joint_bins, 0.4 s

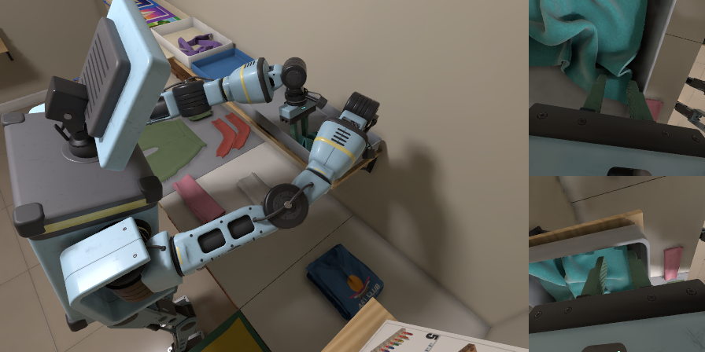R joints 107 13 -61 39 77 -108 -72, 628 -189 1183, 1 15 -99, -99 -13 -3, 32. L joints 109 -13 -58 25 73 -97 -45, 605 -45 1183, 7 -23 -97, -99 -13 -4, 32. Torso joints 499. Base. Camera 89 -599 1831, 37 54 -75, 84 -54 3

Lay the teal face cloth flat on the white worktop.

124 131 128 135 128 128 131 74 121 136 128 144 128 125 134 74 128 128 128 128
